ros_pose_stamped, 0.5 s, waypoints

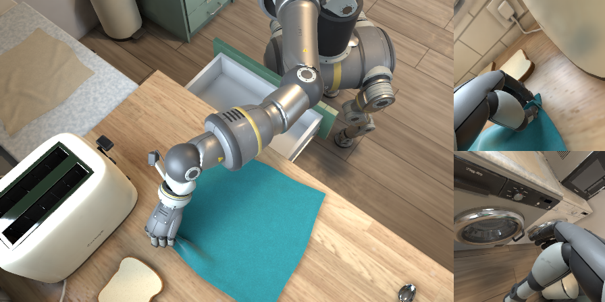R 550 22 910, 0 0 -100, 100 0 0, 81, tips 13 -10 103, 18 89 104, 3 89 105, -11 90 102, -24 88 86. L 628 767 923, 2 3 -100, -60 -80 -4, 1, tips 15 -39 100, 18 -53 105, 3 -52 104, -10 -49 102, -23 -51 92. Camera 481 965 1696, -1 -43 -90, -99 9 -4
right_pose: {position: {x: 0.5495, y: 0.0222, z: 0.9099}, orientation: {x: -0.707, y: -0.707, z: -0.001, w: 0.000}}
right_gripper: {position: 0.0806}
right_thumb: {thumb_x: 0.0125, thumb_y: -0.0103, thumb_z: 0.1033}
right_index: {index_x: 0.0178, index_y: 0.0890, index_z: 0.1043}
right_middle: {middle_x: 0.0033, middle_y: 0.0895, middle_z: 0.1053}
right_ring: {ring_x: -0.0105, ring_y: 0.0899, ring_z: 0.1022}
right_little: {little_x: -0.0237, little_y: 0.0878, little_z: 0.0858}
left_pose: {position: {x: 0.6284, y: 0.7674, z: 0.9233}, orientation: {x: -0.949, y: 0.314, z: -0.006, w: 0.019}}
left_gripper: {position: 0.0012}
left_thumb: {thumb_x: 0.0145, thumb_y: -0.0388, thumb_z: 0.1001}
left_index: {index_x: 0.0179, index_y: -0.0529, index_z: 0.1053}
left_middle: {middle_x: 0.0033, middle_y: -0.0524, middle_z: 0.1042}
left_ring: {ring_x: -0.0102, ring_y: -0.0494, ring_z: 0.1023}
left_little: {little_x: -0.0226, little_y: -0.0509, little_z: 0.0916}

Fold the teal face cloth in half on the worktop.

right_pose: {position: {x: 0.5499, y: 0.0226, z: 0.9097}, orientation: {x: -0.707, y: -0.707, z: -0.001, w: 0.000}}
left_pose: {position: {x: 0.6241, y: 0.7626, z: 0.9184}, orientation: {x: -0.949, y: 0.314, z: -0.004, w: 0.015}}
left_gripper: {position: 0.0000}
left_thumb: {thumb_x: 0.0187, thumb_y: -0.0672, thumb_z: 0.0805}
left_index: {index_x: 0.0166, index_y: -0.0280, index_z: 0.0938}
left_middle: {middle_x: 0.0040, middle_y: -0.0394, middle_z: 0.0993}
left_ring: {ring_x: -0.0102, ring_y: -0.0467, ring_z: 0.1023}
left_little: {little_x: -0.0231, little_y: -0.0482, little_z: 0.0916}
